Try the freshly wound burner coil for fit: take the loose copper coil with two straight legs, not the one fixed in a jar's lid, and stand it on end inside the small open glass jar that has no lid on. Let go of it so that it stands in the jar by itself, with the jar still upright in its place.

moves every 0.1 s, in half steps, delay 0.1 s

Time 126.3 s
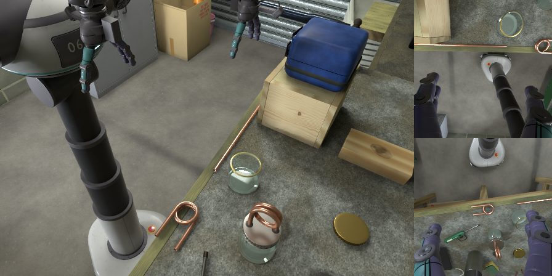C546 R463566355499600501555499584083t500450596i508549597m492549597e410508343 L523575396500600501446500416083t500550596i508451597m492451597e475517418

hold
R500504500 L500502500
R500512500e500514500 L500512500e500514500
R498526501e498528501 L500526500e500528500
R498538501e498538501 L498538501e500538500
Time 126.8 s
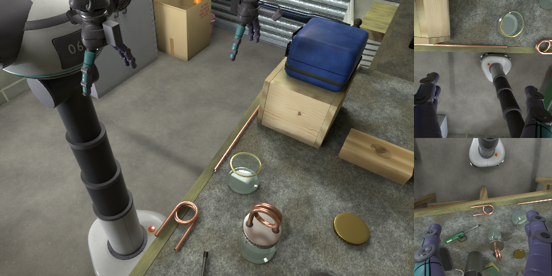C546 R463569355499600501555499584083t500450596i508549597m492549597e411509343 L524577396500600501446500416083t500550596i508451597m492451597e475518418

R500546500e502542499 L498548501e500542500
R500550500e504544499 L500550500e502544499
R500548500e502542499 L500546500e502544499
R500542500e500542500 L500542500e500542500
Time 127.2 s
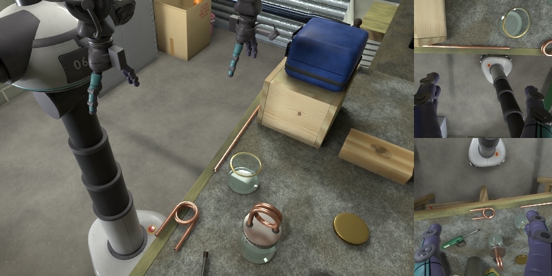C546 R463579355499600501555499584083t500450596i508549597m492549597e411518343 L524587396500600500446500416083t500550596i508451597m492451597e475527418

R498540501e500542500 L498540501e500542500
R498540501e500542500 L498540501e500542500
R500540500e500542500 L500540500e500542500
R500542500e500542500 L500542500e500542500
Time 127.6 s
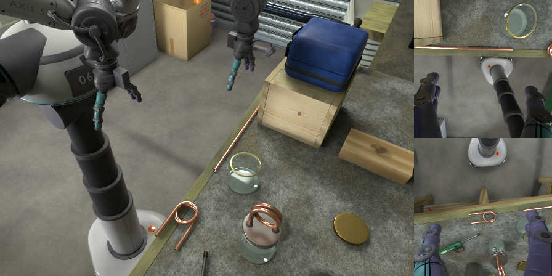C546 R463588355499600501555499584083t500450596i508549597m492549597e411528343 L523597396500600500446500416083t500550596i508451597m492451597e475536418

R500540500e500542500 L500540500e500542500
R500540500e500542500 L500542500e500542500
R500540500e500542500 L498542501e500542500
R500540500e500542500 L498540501e498542501
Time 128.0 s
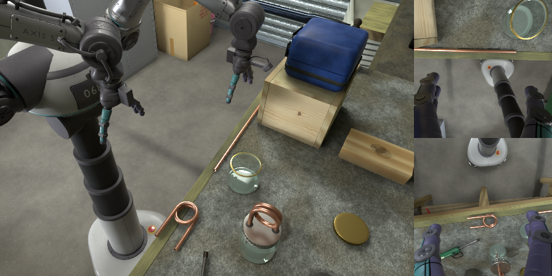C546 R463597355499600501555499584083t500450596i508549597m492549597e411537343 L524606396500600501446500416083t500550596i508451597m492451597e475545418

R498534501e498542501 L500534500e498540501
R499524502e496534501 L500522500e498534501
hold
R500502500 L500502500
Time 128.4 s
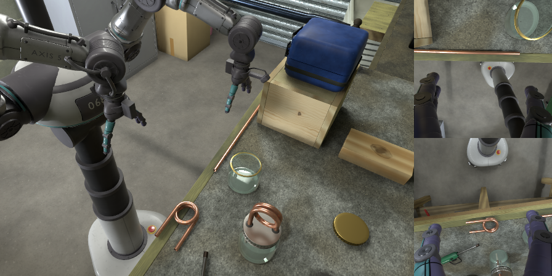C546 R463604355499600501555499584083t500450596i508549597m492549597e410546343 L523612396500600501446500416083t500550596i508451597m492451597e475554418

hold
hold
hold
R504502499t500501500i500499500m500499500
R510506497t500505500i500495500m500495500
